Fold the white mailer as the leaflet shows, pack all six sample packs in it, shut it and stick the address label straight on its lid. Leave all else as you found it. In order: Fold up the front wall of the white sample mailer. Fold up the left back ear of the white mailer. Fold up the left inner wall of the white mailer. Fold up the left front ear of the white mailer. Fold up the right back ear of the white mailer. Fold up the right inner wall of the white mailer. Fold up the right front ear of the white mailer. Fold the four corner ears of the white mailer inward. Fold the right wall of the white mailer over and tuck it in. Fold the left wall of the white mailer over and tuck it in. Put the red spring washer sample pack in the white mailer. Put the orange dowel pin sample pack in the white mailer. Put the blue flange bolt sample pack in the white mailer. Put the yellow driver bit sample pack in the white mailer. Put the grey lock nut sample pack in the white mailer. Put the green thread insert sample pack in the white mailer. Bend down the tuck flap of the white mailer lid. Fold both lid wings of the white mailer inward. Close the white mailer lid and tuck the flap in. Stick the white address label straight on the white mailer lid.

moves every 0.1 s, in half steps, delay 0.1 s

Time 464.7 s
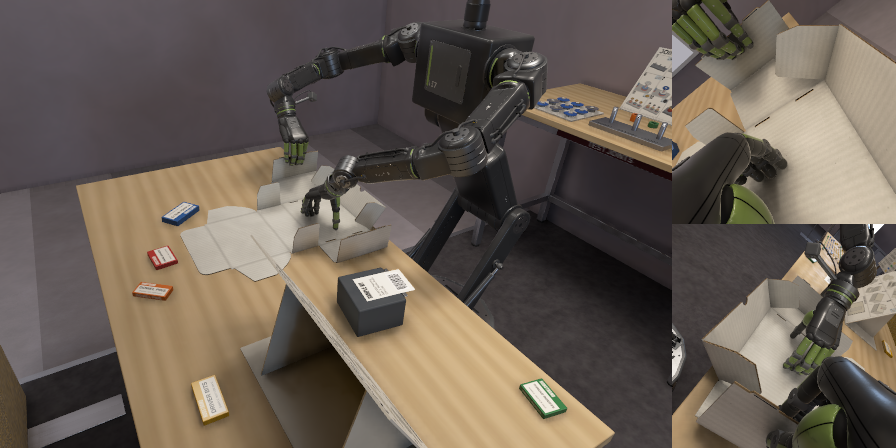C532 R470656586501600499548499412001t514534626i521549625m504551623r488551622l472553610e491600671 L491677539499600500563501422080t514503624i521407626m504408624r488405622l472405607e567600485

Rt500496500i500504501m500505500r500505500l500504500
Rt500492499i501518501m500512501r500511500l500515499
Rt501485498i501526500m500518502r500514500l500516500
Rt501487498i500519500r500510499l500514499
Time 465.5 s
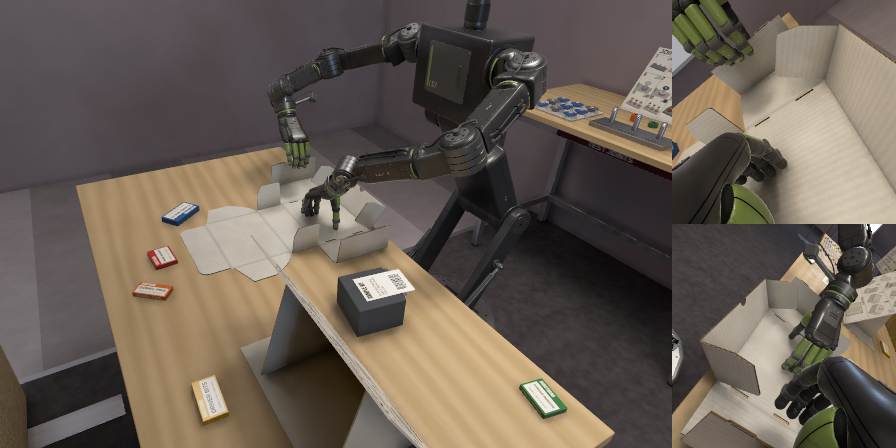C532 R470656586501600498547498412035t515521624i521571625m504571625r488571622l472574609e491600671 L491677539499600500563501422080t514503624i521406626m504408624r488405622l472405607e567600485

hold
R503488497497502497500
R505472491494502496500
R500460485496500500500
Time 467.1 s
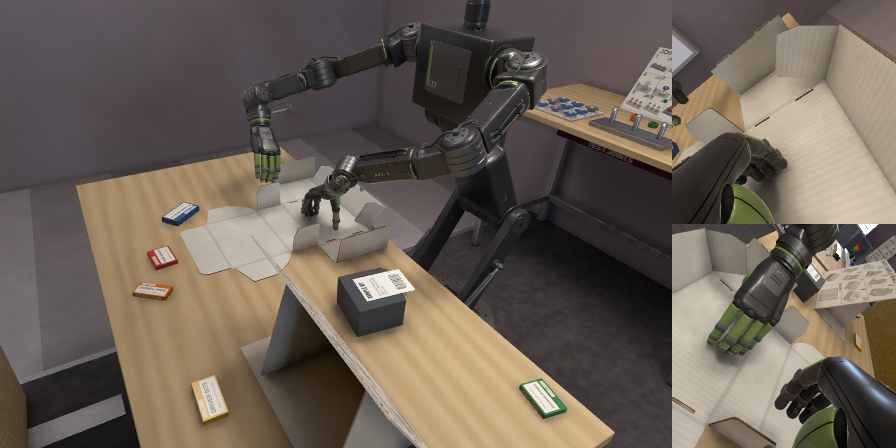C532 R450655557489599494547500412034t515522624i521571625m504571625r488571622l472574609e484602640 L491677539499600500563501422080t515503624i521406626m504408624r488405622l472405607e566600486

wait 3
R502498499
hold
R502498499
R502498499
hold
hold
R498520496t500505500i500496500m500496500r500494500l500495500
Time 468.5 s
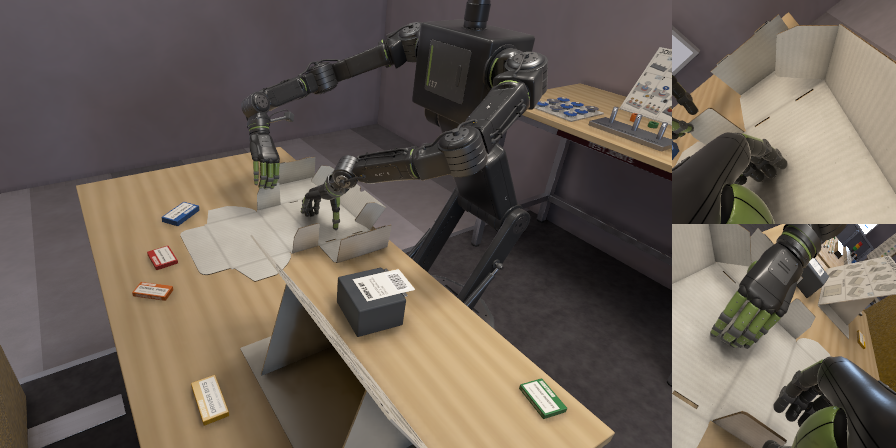C532 R448662556489599494547500412025t515527624i521567625m504567625r488566622l472569609e486606636 L491677539499600500563501422080t515503624i521406626m504408624r488405622l472405607e566600486

R497536497t501514496i499493498m500497499
R499520498t500504499i500499500m500499500
Rt501509497i500495499m500497499
Rt501514495i500492498m501495499
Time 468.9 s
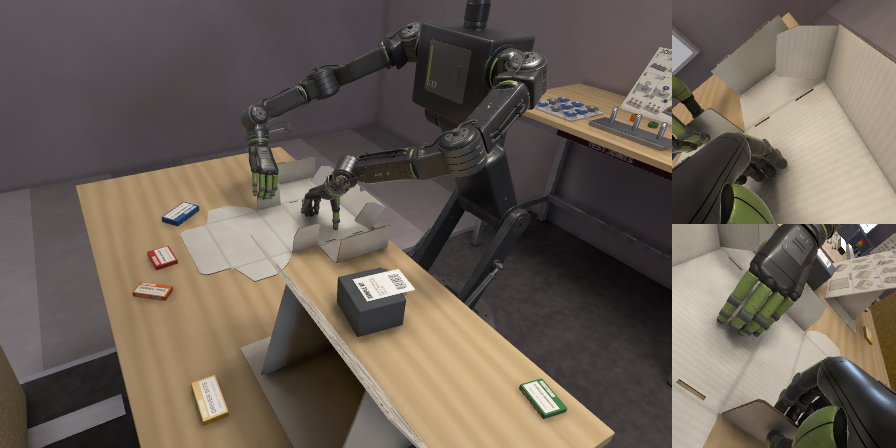C532 R448669555489599494547500412013t516536622i521563624m504564625r488565622l472567609e487607634 L491677539499600500563501422080t515503624i521406626m504408624r488405622l472405607e566600486

Rt501512496i499493498
Rt499488504i500505502m500502501
Ri500507502m500503501r500496500l500496500
Rt499496502i500501501m500500501r500493500l500493500
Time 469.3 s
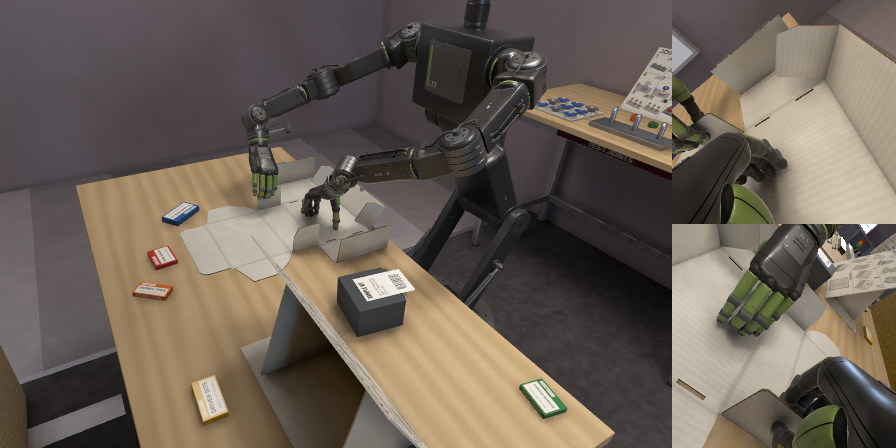C532 R448669555488599494547500412009t516538622i521561625m504562624r488565622l472566609e487607634 L491677539499600500563501422080t515503624i521406626m504408624r488405622l472405607e566600486

Rt501513496i500493498m500496499
Rt500501500i500499500m500499500l500498500
Rt499499502i500498501m500496501r500494500l500495500
Rt499492502l500495500
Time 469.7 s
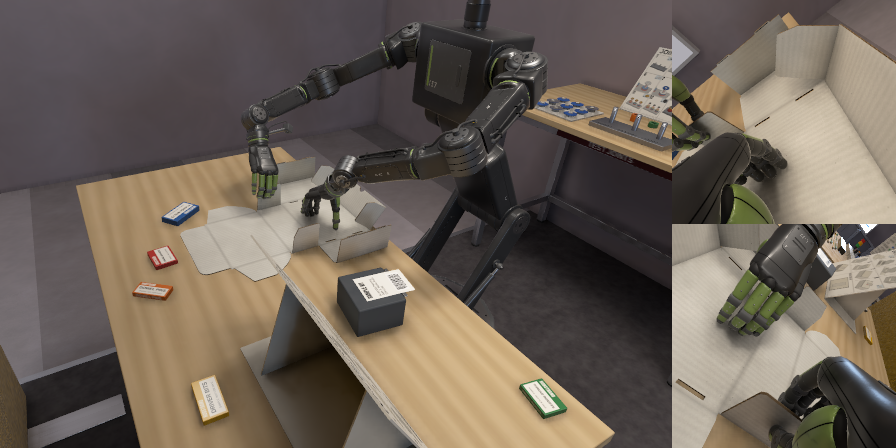C532 R448669556488599494547500412007t516538623i521560624m504560624r488558622l472560609e487607634 L491677539499600500563501422080t515503624i521406626m504408624r488405622l472405607e566600486

Ri500496500m500496500r500494499l500494500
Rt500497500i500494500m500494500r500496499l500496500
hold
Ri500495500m500495500
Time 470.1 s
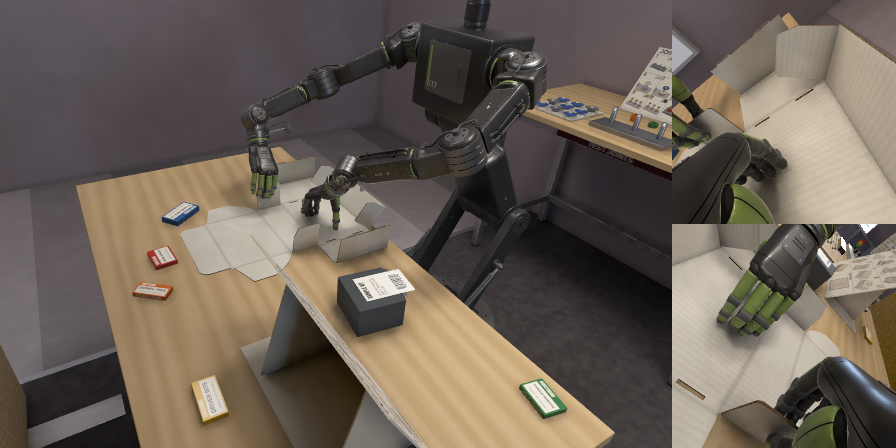C532 R448669556488599494547500412007t515533624i521555626m504554626r488552621l472554609e487607634 L491677539499600500563501422080t515503624i521406626m504408624r488405622l472405607e566600486

Rt501506499i500497499m500498499
Rt502516496i500492497m500497498
Rt500505500i500498500m500499500
Rt500505498i500497499m500497499l500496500
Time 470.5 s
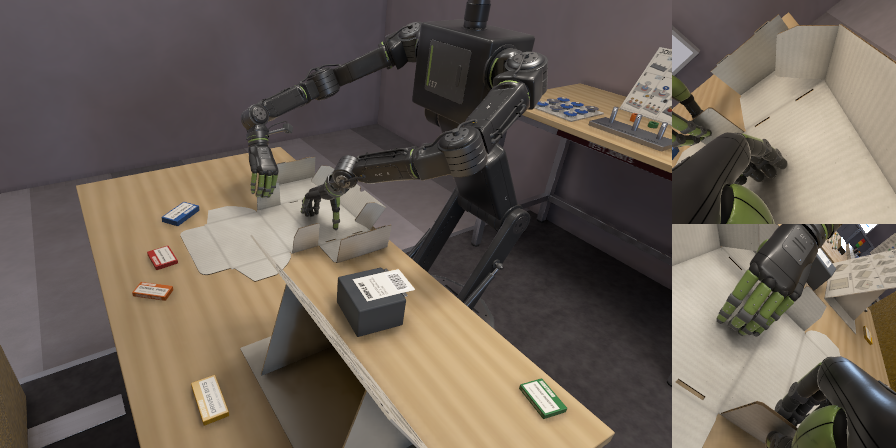C532 R448669556488599494547500412000t515537624i521551625m504552625r488552622l472553609e487607634 L491677539499600500563501422080t515503624i521406626m504408624r488405622l472405607e566600486

Rt501514495i499492497m500494498r500497499
Rt502522490i499489494m500493496
Rt502521491i499490495r501497498
Rt503522491i499489495m501493496r501496498
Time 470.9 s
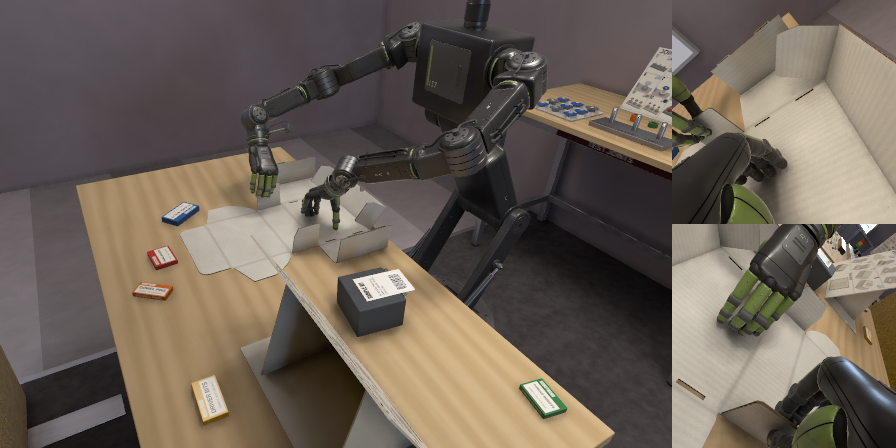C532 R448669556488599494547500412000t515537623i521550624m504551625r487551621l472549609e487607634 L491677539499600500563501422080t515503624i521406626m504408624r488405622l472405607e566600486

R504496500497500503500r501497499 L511536495
R511492504496500506500 L507540492
R518488510494500511500 L507540492
R524486513493500514500e499496560
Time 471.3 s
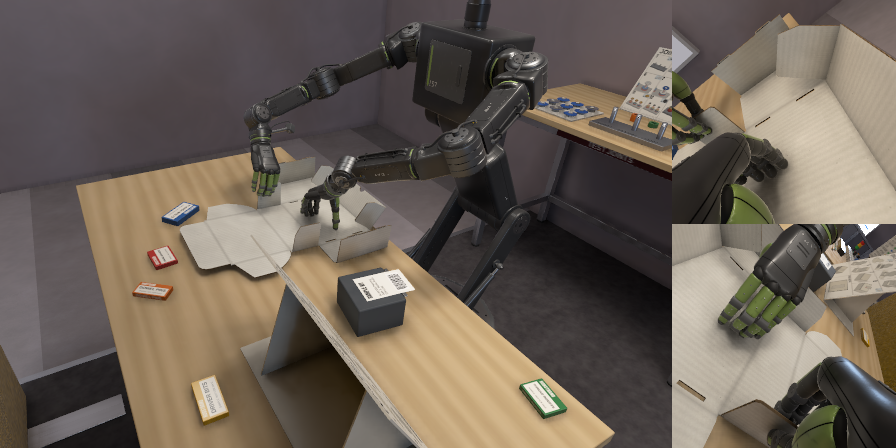C532 R449667556483598491547500412000t515537624i522550625m505551625r488551621l472549609e487608639 L491677539499600500563501422080t516503624i522407626m505409624r488405622l472405607e566601486

R532486516490500518500e504498571
R538488520488500521500
R541492523487500524500
R544498524487500524500
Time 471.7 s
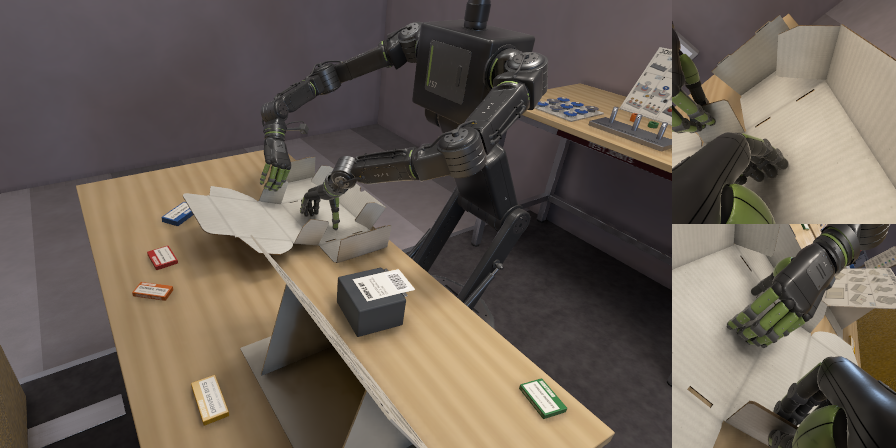C532 R455664560467593483547500412000t514537624i522549625m505550625r488551621l472549609e489608655 L491677539499600501562501422080t516504624i522407626m505409624r488405622l472405607e566601486

R546504523487500524500
R546510523487500524500
R544516524488500521500
R540522521490500518500t507522491m500494497
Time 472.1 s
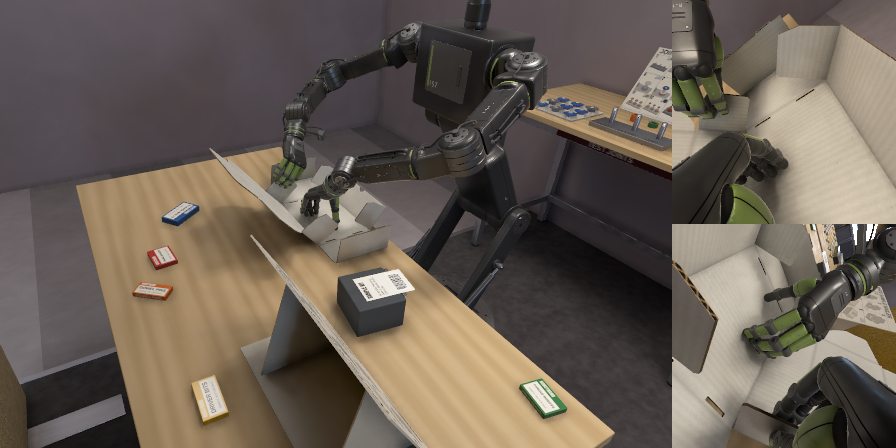C532 R462665564450582473547500412000t513537623i522549625m505550624r488551621l472549609e494610667 L491677539499600501562501422080t516504624i522407626m505409624r488405622l472405607e566601486

R535526519491500515500
R532528516494500511500
R524528513495500509500
R518528510496500506500
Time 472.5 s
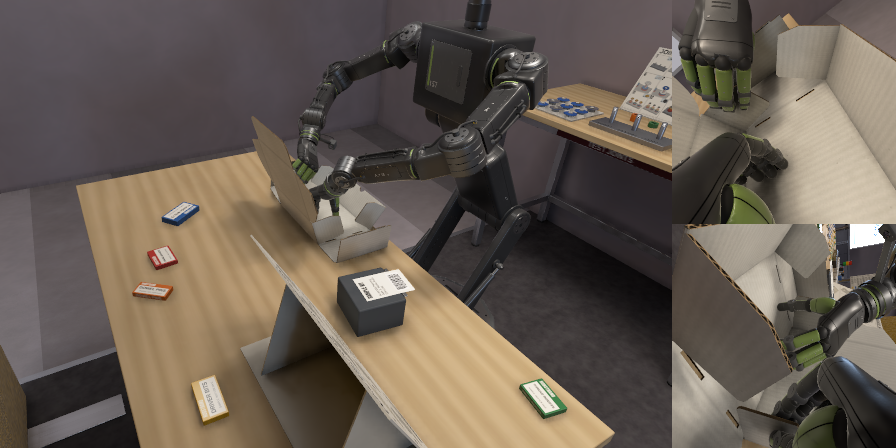C532 R468668567441574468547500412000t513537623i522549625m504550624r488551621l472549609e499613673 L491677539499600501563501422080t516504624i522407626m505409624r488405622l472405607e566601486

R512528508
R510526507
Rt508522491i498488495m500494498r500497498
R501514502
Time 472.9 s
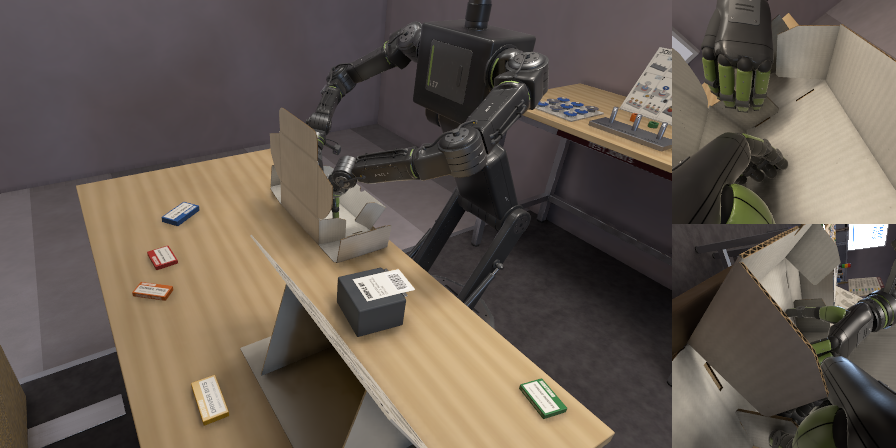C532 R470671568440573467548500412000t513537623i522550625m504550624r488550621l472549609e501615675 L491677539499600500563501422080t516504624i522407626m505409624r488405622l472405607e566601486

hold
hold
L514494492i499499500
L518450492t499498501i499498500m499495501r500499500l500499499
L520408495t500502500i500497500m500497500r500498500l500497499e520438462
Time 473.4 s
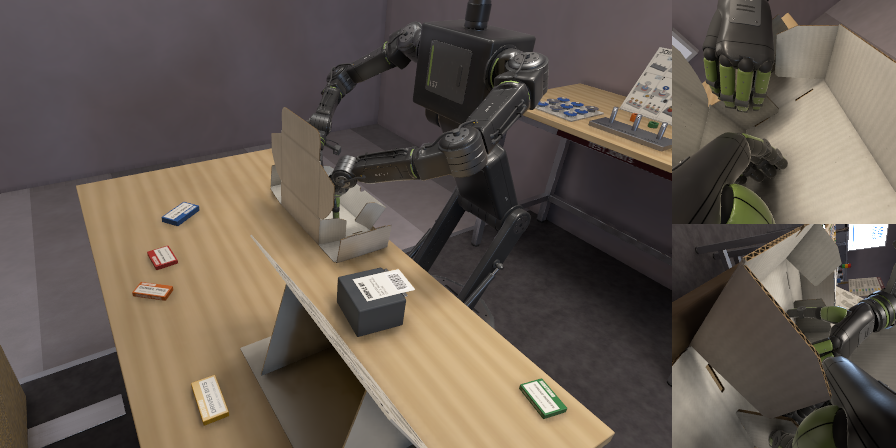C532 R470671568440573467548499412000t513537623i520549625m503550625r488550621l472549609e501615675 L492677538500600500562500422080t515501624i521406626m504406625r488405622l472405607e567600485

Rt509522491r500499500 L530394493501498502500t500503500i500496500m500497500r500497500
L542408485503492507500
L549432478507486515500t500502500
L557458470508476523500m500499500
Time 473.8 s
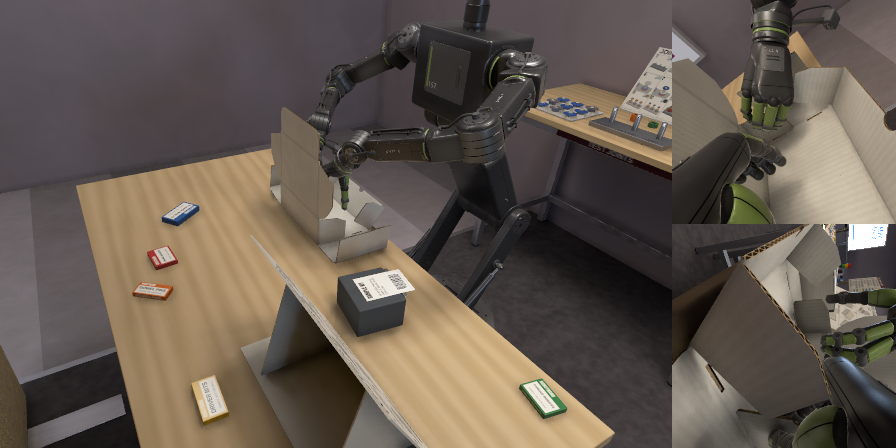C532 R470671568440573467548499412000t514537623i520550625m503550625r487551621l472549609e501615675 L499656535496600501566504425086t515504624i521402626m504403625r488402622l473403606e578586474

L560476468511470528500
L566486470514468531500
L566490470514468531500
L557494472511472528500
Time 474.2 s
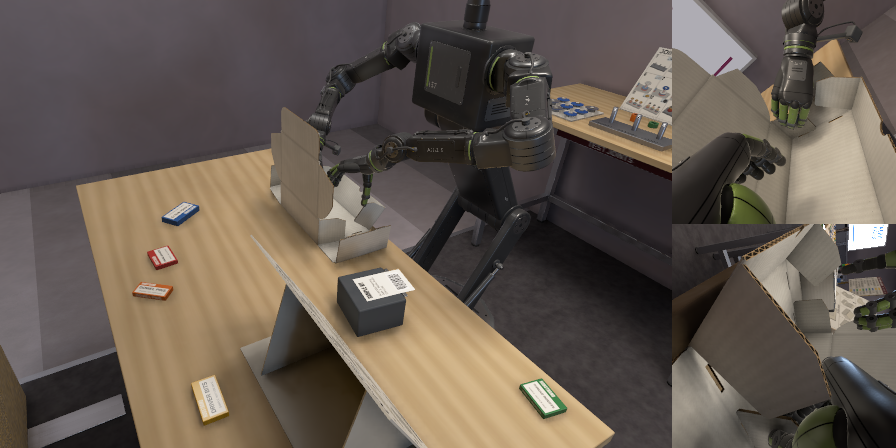C532 R470671568440573467548499412000t514537623i520550625m503550625r487551621l472549609e501615675 L509651530477597506577522440088t515505624i521402626m504402625r488402622l473403606e597588467

L546496475506476523500
L524498485504486514500
hold
hold
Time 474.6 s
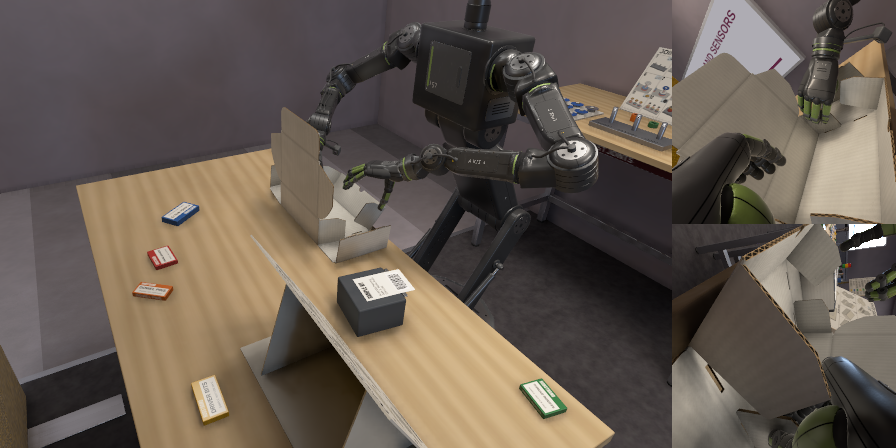C532 R470671568440573467548500412000t514537623i520550625m503550625r487551621l472549609e501615675 L518649524459591507580539455088t515505624i521402626m504402625r488402622l473403606e619598468

hold
hold
L503498501
Lt505497501i500497499
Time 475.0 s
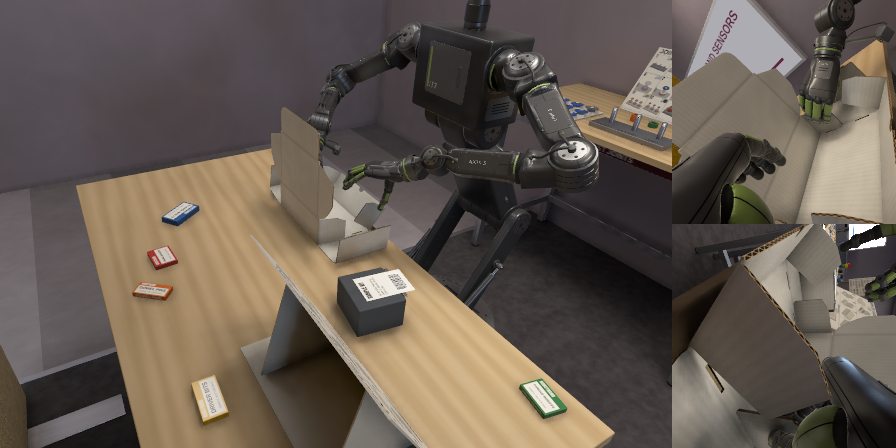C532 R470671568440573467548500412000t514537623i520550625m503550625r487551621l472549609e501615675 L518649524459591507580539455088t515505624i521402626m504402625r488402622l473403606e619598468

Lt531480501i501488496m500491500r500496499l499498499
Lt554452488i503469485m500475497r499485497l497493497
Lt551427469i505462476m500455484r497473491l493485491
Lt518419454m501461482r496466484l490479484
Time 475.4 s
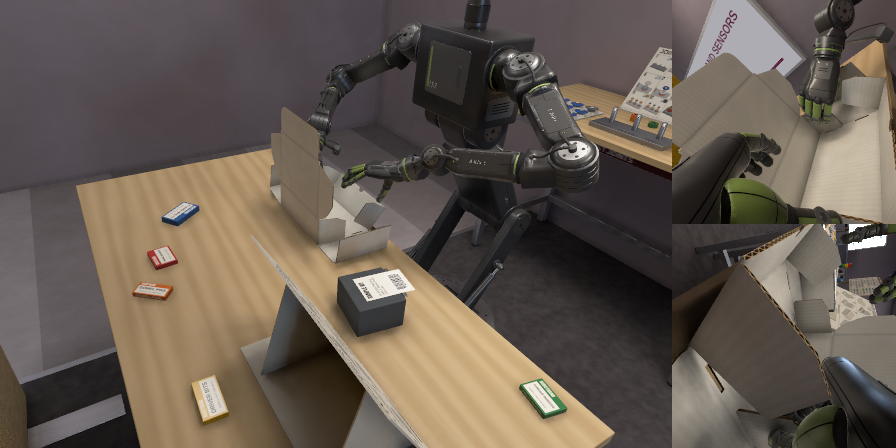C532 R470671568440573467548500412000t514537623i520550625m503550625r487551621l472549609e501615675 L518649524459591507580539455072t571460614i524372612m504374621r486386618l470397603e619598468

Ri499487494 Lt489439462m501477485r497475485l491482484
Lt481467479i501494493m501490491r498488491l494489488
Lt487486490m500493493r499491491l497494494
Lt494494496r499493493l499496496
